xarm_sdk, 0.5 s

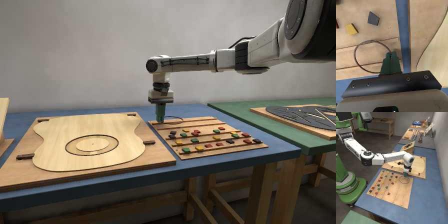R 952 -30 27, 0 0 -100, 8 100 0, 4. Base. Camera 167 315 295, 87 -42 -27, -43 -90 4
arm.set_servo_cartesian([951.7, -29.7, 27.4, 179.8, 0.3, 175.3])
arm.set_gripper_position(33)
base.move(0.0, 0.0, 0.0)

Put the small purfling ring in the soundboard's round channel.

arm.set_servo_cartesian([917.7, 64.2, 52.4, 179.2, 0.0, 175.7])
arm.set_gripper_position(2)
base.move(0.0, -0.1, 0.0)
